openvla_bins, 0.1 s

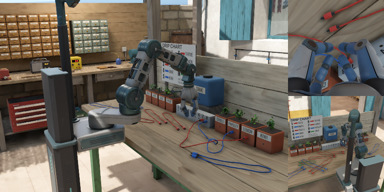R 270 101 1729, 8 97 24, 80 -20 56, 23, tips 0 -21 157, 21 0 158, 0 20 157, -21 0 158. Base. Camera 1466, -3 -97 -24

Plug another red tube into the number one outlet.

123 126 126 129 159 137 36 128 128 128 128 128 128 128 128 128 128 128 128 128 128 128
